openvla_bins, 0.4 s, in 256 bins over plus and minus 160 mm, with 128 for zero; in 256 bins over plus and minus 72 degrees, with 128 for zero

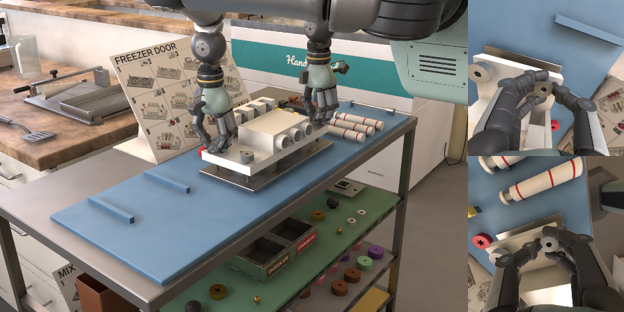R 216 -102 1342, 4 91 42, 56 33 -76, 16, tips 0 -13 143, 23 3 142, 0 21 148, -23 4 142. L -47 -27 1204, 3 91 42, -87 -18 46, 16, tips 0 13 143, 23 -5 142, 0 -20 147, -23 -5 142. Base. Camera 566, -4 -91 -42

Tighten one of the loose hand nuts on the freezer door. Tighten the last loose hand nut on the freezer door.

129 130 129 128 132 130 2 128 126 130 128 129 129 128 128 129 128 128 129 128 129 129 129 133 131 2 128 130 129 128 127 129 128 128 128 128 127 129 128 128 128
